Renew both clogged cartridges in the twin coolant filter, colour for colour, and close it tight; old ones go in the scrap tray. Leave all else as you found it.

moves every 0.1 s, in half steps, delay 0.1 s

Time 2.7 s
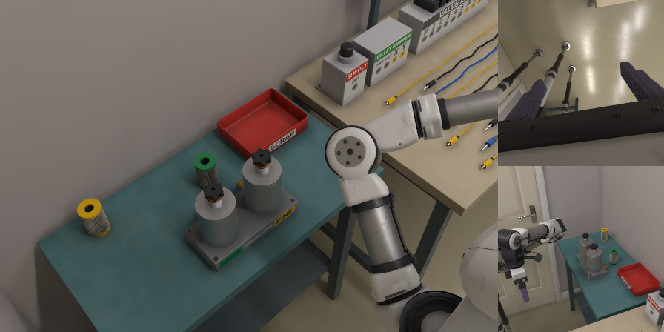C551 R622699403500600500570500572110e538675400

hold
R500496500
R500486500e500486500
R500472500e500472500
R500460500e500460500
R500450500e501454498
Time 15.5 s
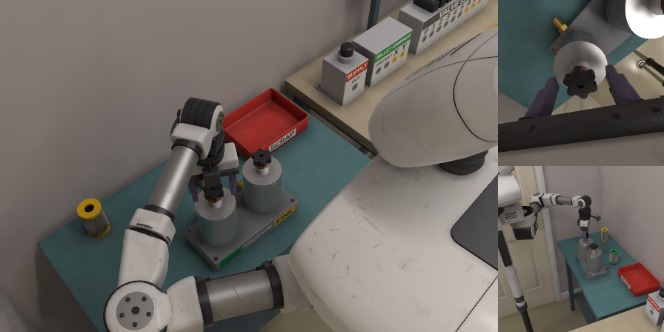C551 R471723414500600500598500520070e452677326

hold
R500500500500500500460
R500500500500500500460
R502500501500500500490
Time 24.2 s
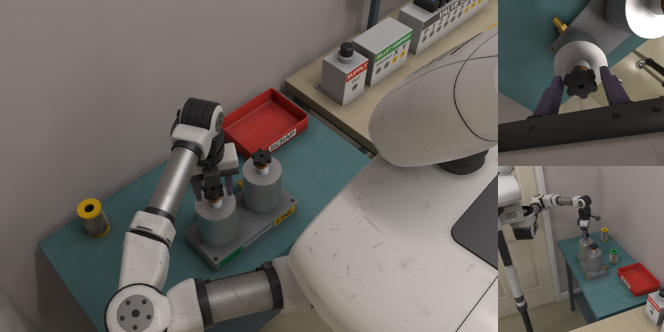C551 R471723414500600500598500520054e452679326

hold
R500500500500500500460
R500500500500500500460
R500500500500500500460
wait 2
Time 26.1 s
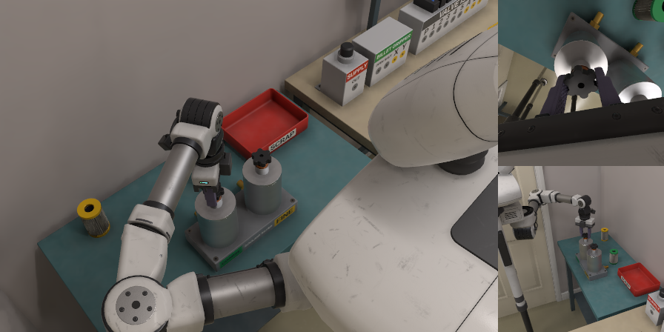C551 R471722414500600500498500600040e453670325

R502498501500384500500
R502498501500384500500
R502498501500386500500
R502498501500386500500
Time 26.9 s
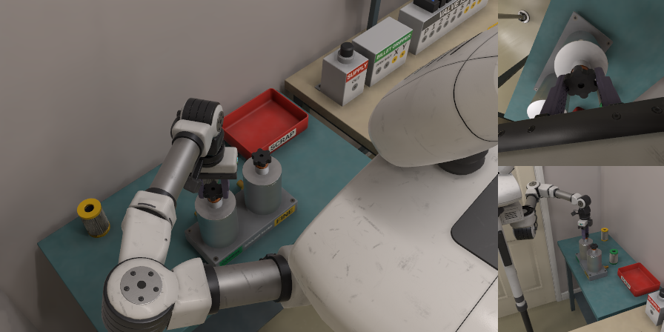C551 R471722413500600500400500494040e457657324

R500498503500384500500e499502502
R500496503500384500500
R500496503500384500500e497504503
R500496503500384500500e497506500
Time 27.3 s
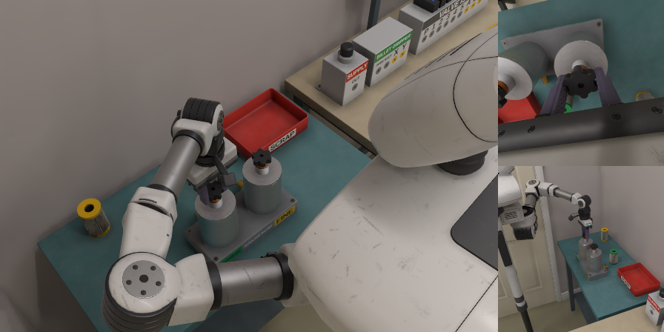C551 R471722413500600500435500424040e458654325

R500496503500384500500
R500496503500386500500e498502499
R502496501500386500500
R500496500500384500500e506486499
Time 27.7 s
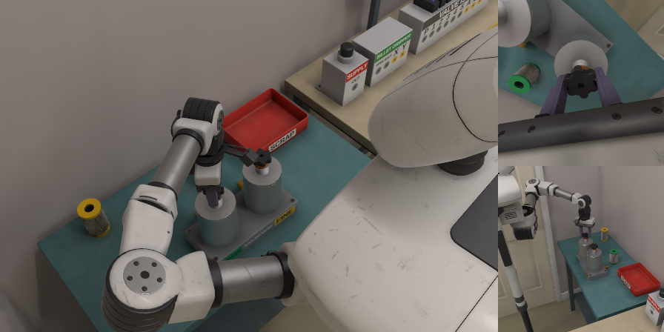C551 R471722413500600500510500401040e458654325

R500496500500408500500
R500496500500450500500
hold
hold
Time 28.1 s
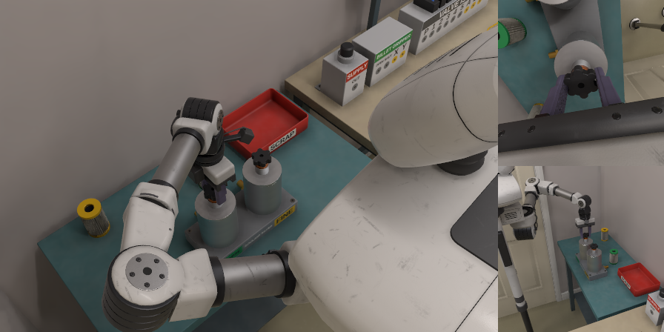C551 R471722413500600500565500424040e459651325

hold
R500496500500500500515
R500496500500500500514
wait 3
R500500500
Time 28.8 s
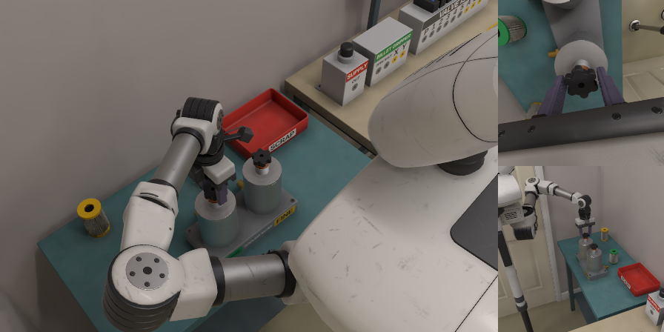C551 R471722413500600500566500425046e459651325

R500502500500524500500
R500502500500568500500
R500500500500602500500
R500500500500614500500
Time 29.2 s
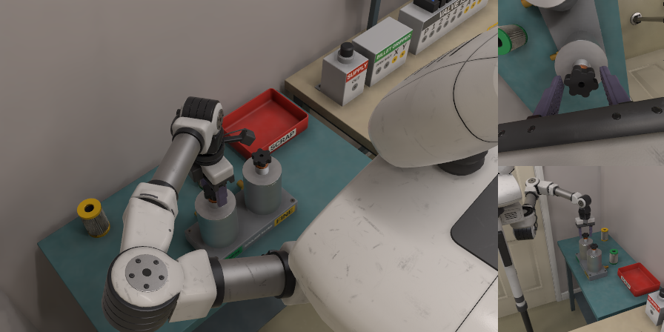C551 R471722413500600500550500414054e458653325

R500500500500616500500
R502500501500616500500e487542500
R500500500500616500500
R500500500500614500500
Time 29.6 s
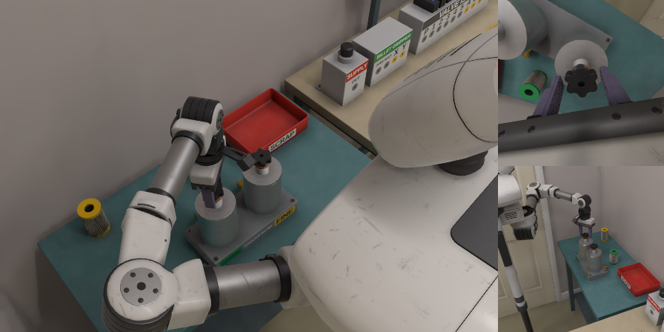C551 R471722413500600500483500402054e456660325

R500500500500614500500
R500500500500616500500
R500502500500616500500
R500500500500616500500
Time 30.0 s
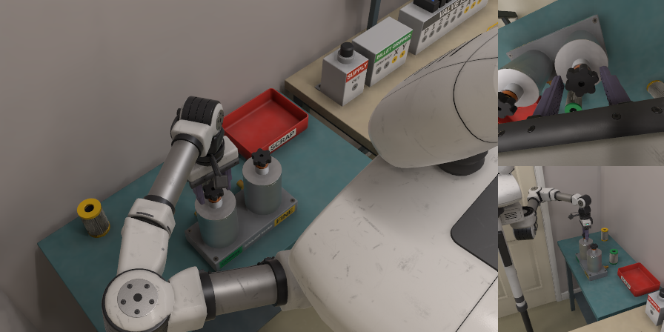C551 R471722414500600500412500453054e454667325

R500500500500616500500
R500500500500614500500
R500500500500614500500e495532506
R500500500500616500500
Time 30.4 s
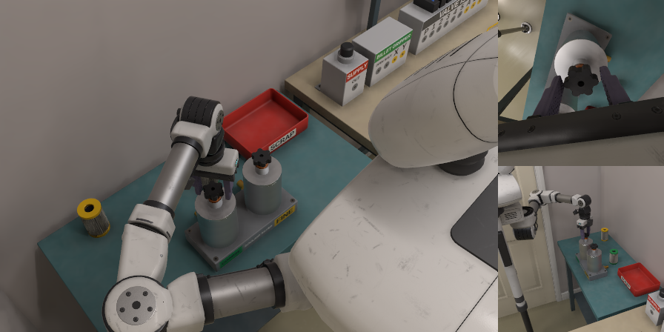C551 R471722414500600500405500531054e453672325

R500500500500616500500
R500502500500616500500e501492498
R500500500500616500500
R500500500499614502500
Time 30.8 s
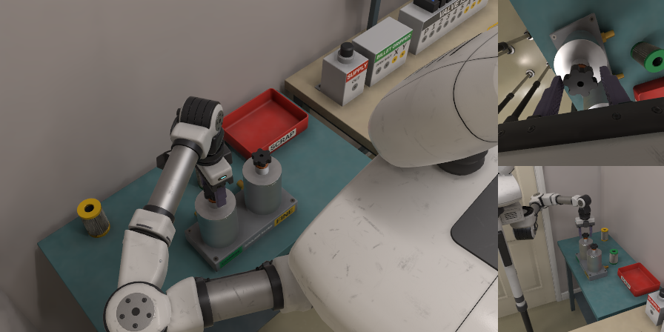C551 R471722414500600500457500590054e453676326

R500500500500614500500
R500500500500616500500e499512502
R500500500500616500500e503480497
R500500500500616500500
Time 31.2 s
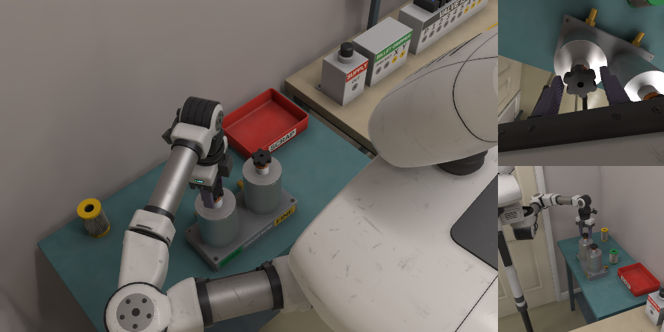C551 R471722414500600500535500594054e452678326

R500500500500616500500
R502500501500616500500
R500500500500590500500
R500502500500548500500
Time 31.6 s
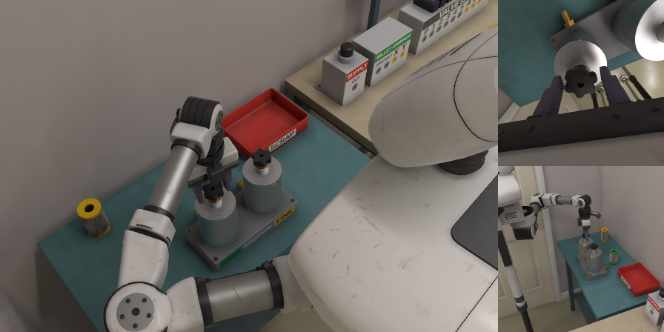C551 R471722414500600500592500540054e452678326

hold
R500502500
hold
hold
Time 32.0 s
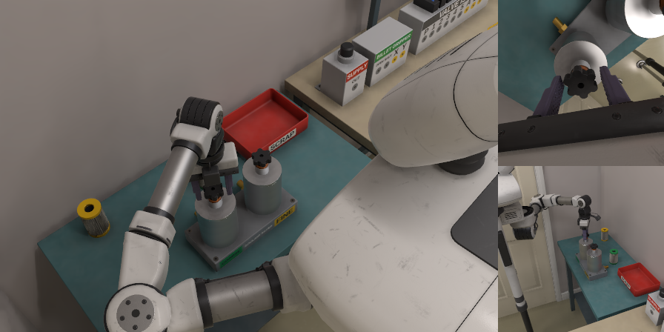C551 R471722414500600500598500520054e452679326

hold
R500500500500500500460
R500500500500500500460
R500500500500500500460
R500500500500500500460
R500500500500500500490
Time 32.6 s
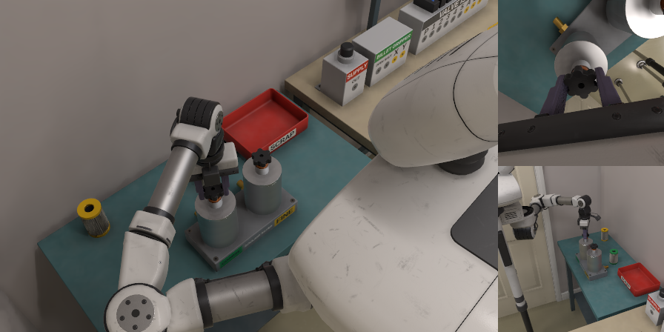C551 R471722414500600500598500520040e452679326

R500500500500500500490
R500500500500476500490
R500500500500434500500
R501500498500400500500
R503500500500386500500
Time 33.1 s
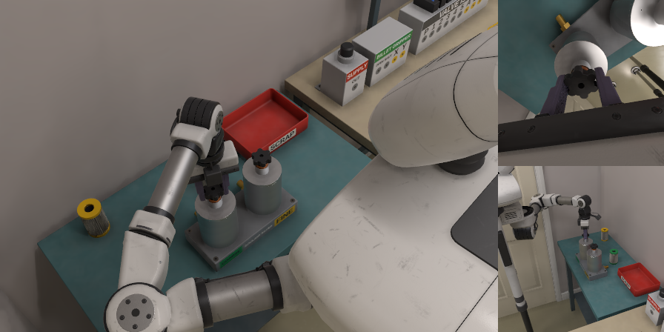C551 R471722414500600500595500530040e452678326

R503498500500384500500
R503498500500384500500
R503498500500384500500
R503498500500384500500
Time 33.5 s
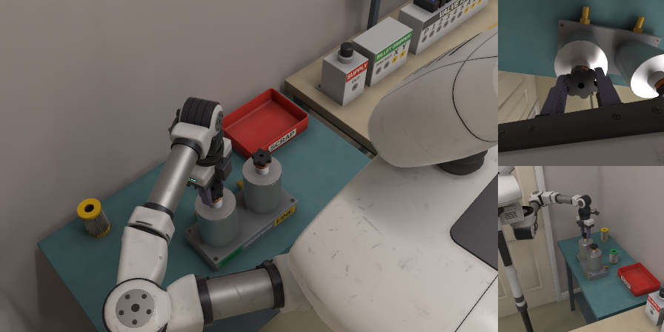C551 R471722414500600500537500593040e453673325

R502498501500386500500
R503498503500386500500
R503498503500384500500
R503498503500384500500
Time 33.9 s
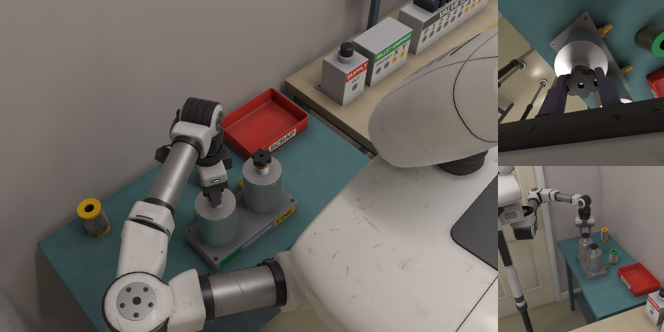C551 R471722413500600500459500591040e454667325

R503498503500384500500
R503496503500384500500
R503496503500384500500
R502496504500386500500
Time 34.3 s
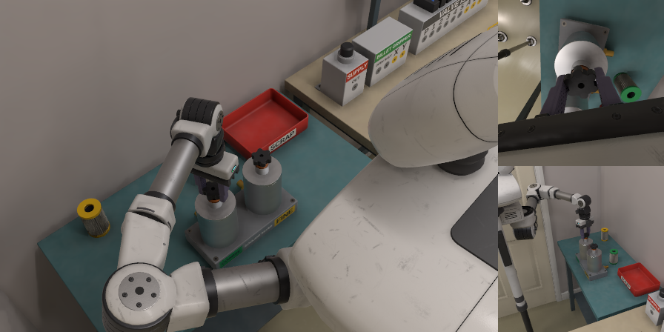C551 R471722413500600500406500533040e456660324

R502496504500386500500
R500496503500384500500e503488503
R500496503500384500500e500498503
R500496503500384500500
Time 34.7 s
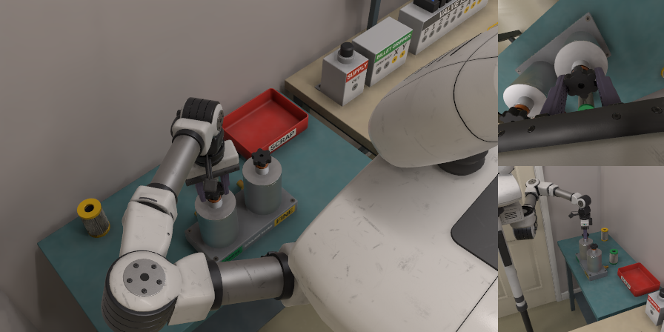C551 R471722413500600500411500455040e458654325

R500496503500384500500e499500502
R500496503500384500500e499502502
R500496503500384500500e499502502
R499496502500384500500e500502500
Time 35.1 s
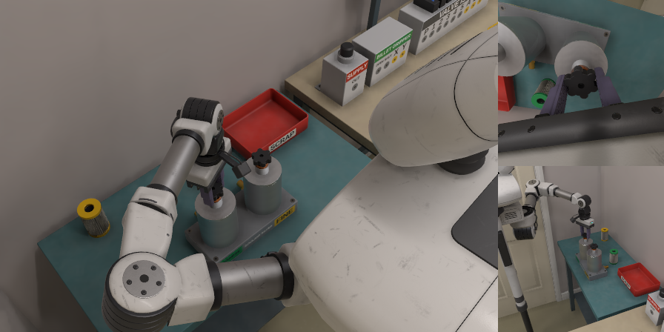C551 R471722413500600500470500404040e457654325

R499494502500384500500
R499494502500384500500e500500500
R499494502500408500500e496510499
R499494502500452500500
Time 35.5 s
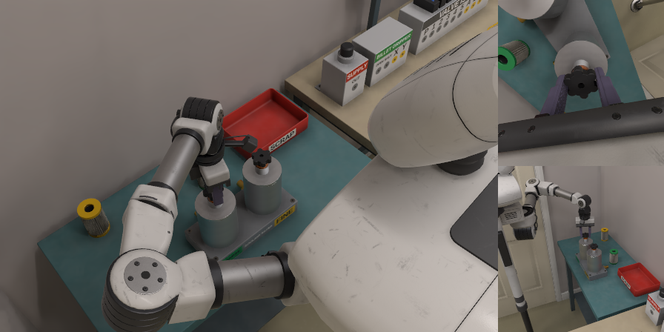C551 R471722413500600500548500413040e458653325

hold
R500494500500498500500
hold
hold
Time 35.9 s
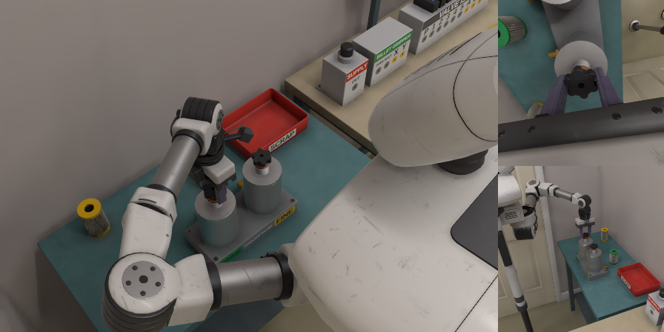C551 R471722413500600500566500425040e457655325

R500494500500500500514
hold
hold
hold
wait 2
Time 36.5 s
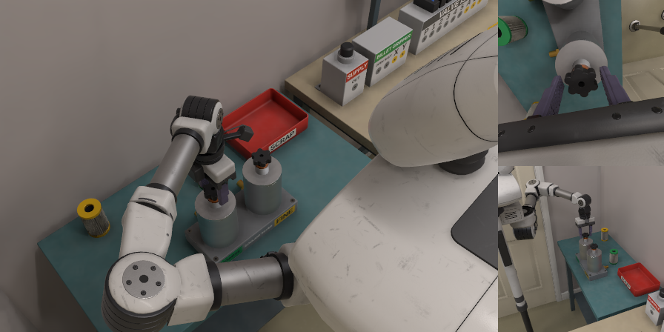C551 R471721414500600500566500425054e457655325

R500502500500508500500
R500502500500546500500
R500500500500586500500
R500500500500610500500
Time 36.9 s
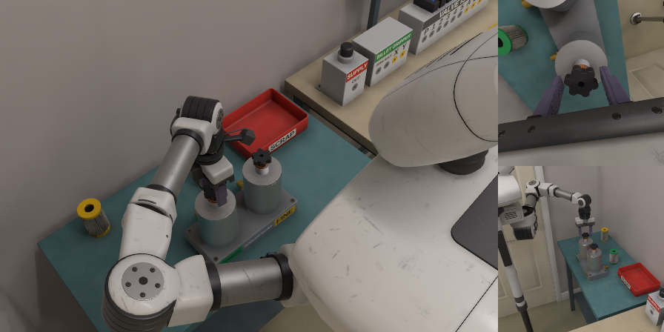C551 R471721413500600500550500413054e457656325

R500502500500616500500e489542501
R500502500500616500500
R500500500500616500500
R500498500500616500500
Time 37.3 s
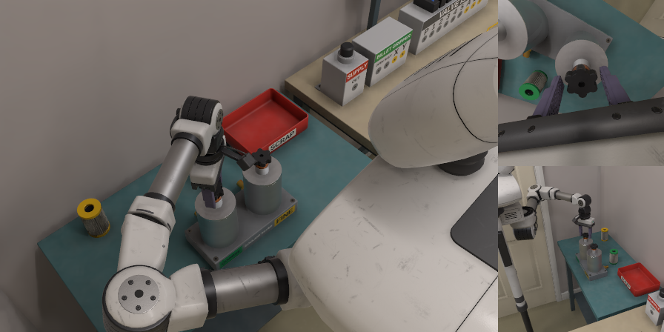C551 R471722414501600500473500404054e455663325

R501500498500616500500
R500500500500614500500
R500500500500614500500
R500500500500616500500e493534505
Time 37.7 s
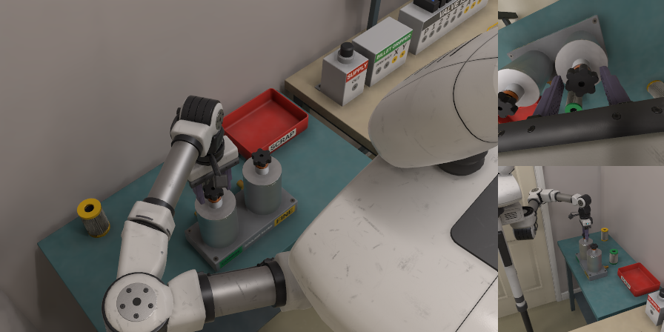C551 R471721414501600500412500453054e454669325

R500500500500616500500
R500500500500616500500
R500500500500614500500
R500500500500614500500e501494498
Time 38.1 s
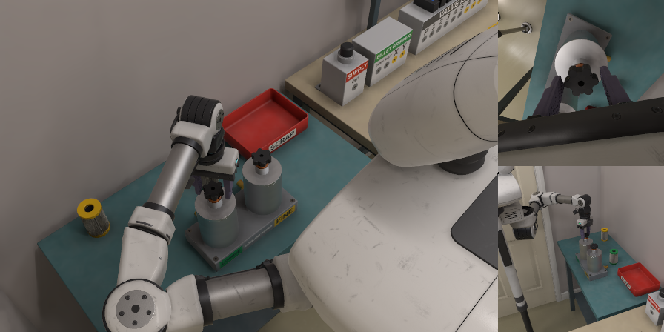C551 R471721414500600500405500531054e453675326

R500500500500616500500e501490498
R500500500500616500500
R500500500500616500500
R500502500500616500500e501496498
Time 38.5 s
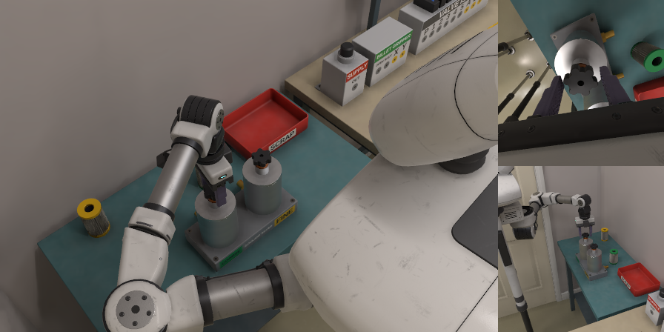C551 R471721414500600500456500590054e453675326

R500500500500616500500e503484497
R500500500500614500500
R500500500500614500500
R500500500500616500500e499510504
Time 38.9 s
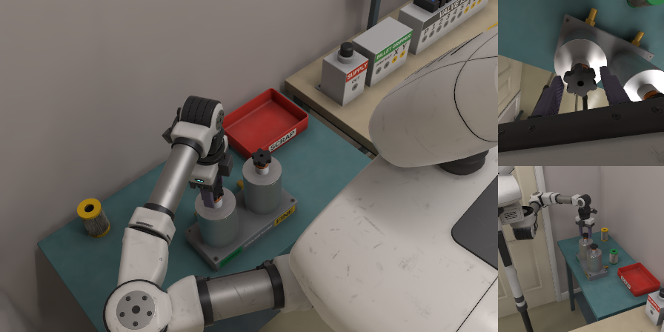C551 R471721414500600500534500594054e453675326

R500500500500616500500e503482497
R500500500500616500500
R500500500499608502500
R499504502500570500500
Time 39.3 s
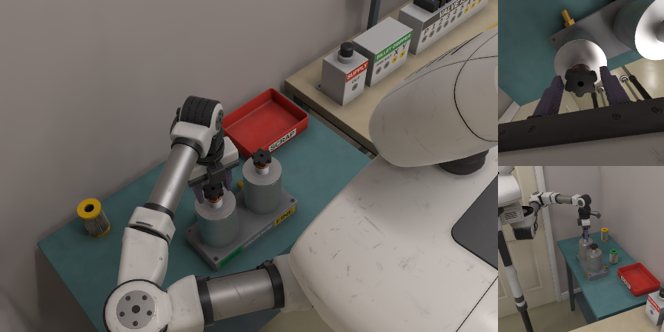C551 R471721413500600500592500540054e453675326

R500506500500528500500
hold
hold
R500500500500500500500
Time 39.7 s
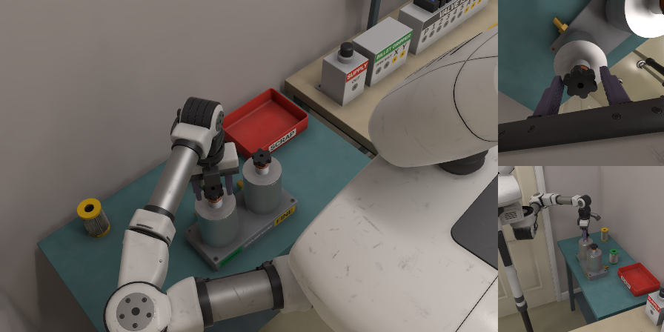C551 R471722414500600500598500520054e452677326

hold
hold
R500500500500500500460
R500500500500500500460
R500500500500500500460
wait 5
R500500500500500500460
R502500501500500500490
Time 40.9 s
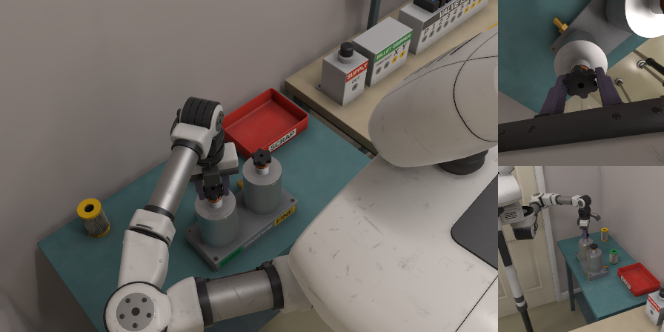C551 R471722413500600500598500520041e452677326

R502500501500476500490
R502500501500434500490
R502500501500400500500
R502500501500386500500
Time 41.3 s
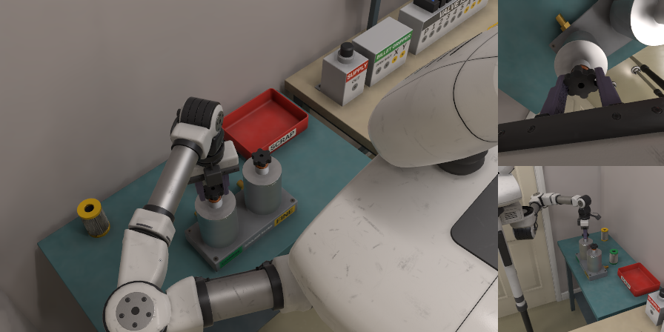C551 R471722413499600500593500538040e453676326

R502498501500382500500
R502498501500382500500
R502498501500384500500
R502498501500384500500
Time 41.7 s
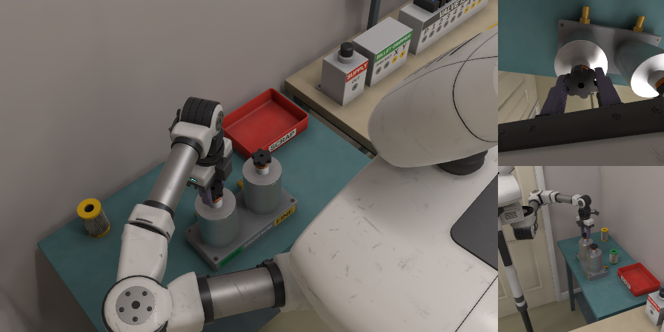C551 R471722414500600500537500593040e453671325

R502498501500384500500
R502498501500382500500
R502496501500382500500
R502496501500384500500
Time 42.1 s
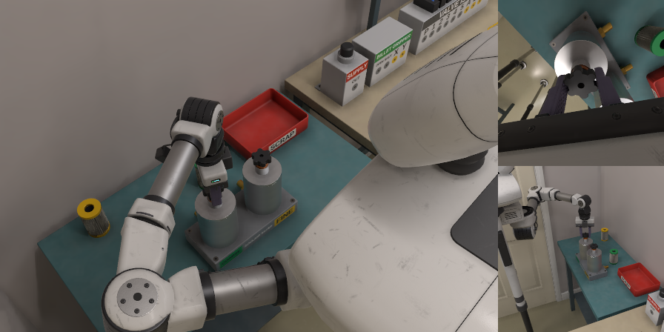C551 R471722414500600499459500591040e455664325

R502496501500384500500
R502496501500384500500
R502496501500384500500
R502496501500384500500e509474502
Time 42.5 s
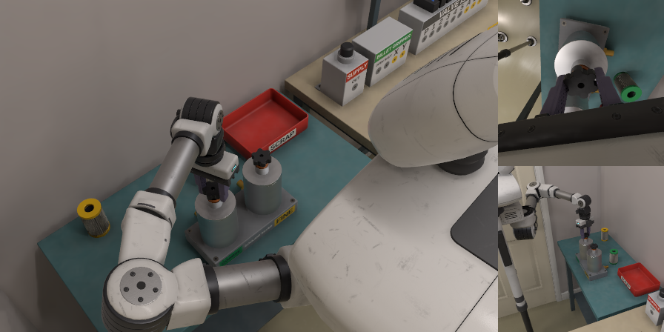C551 R471722413500600500406500534040e457657324

R500496503500384500500e502494501
R500496503500384500500
R500496503500384500500e499502502
R500494503500384500500e497504500
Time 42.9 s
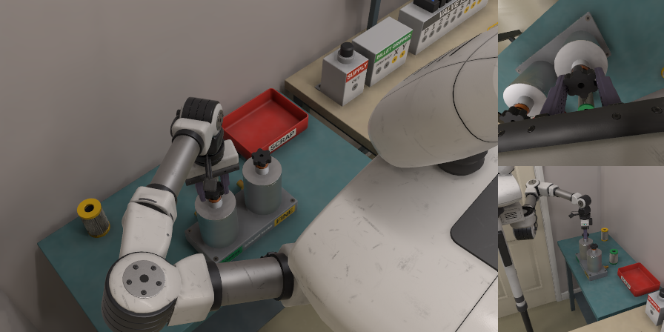C551 R471722413500600500410500455040e458654325

R500494503500384500500
R500494503500384500500e499500502
R500494503500384500500e500502500
R500494503500384500500e500502500
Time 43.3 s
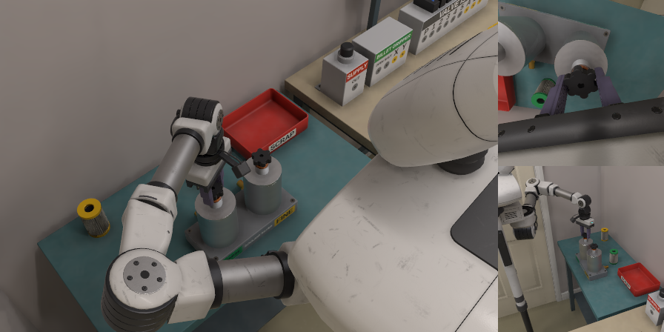C551 R471722413500600500470500405040e458653325

R500494503500384500500e500498500
R500494503500384500500
R502494501500408500500e506482502
R502494501500452500500
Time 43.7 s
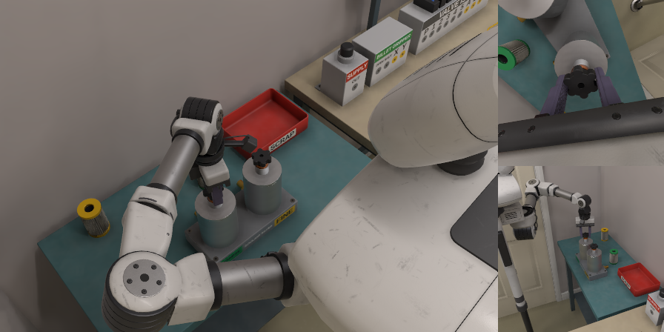C551 R471722413500600500548500413040e458653325

R502494501500486500500
hold
hold
R502494501500500500515
R502494501500500500514
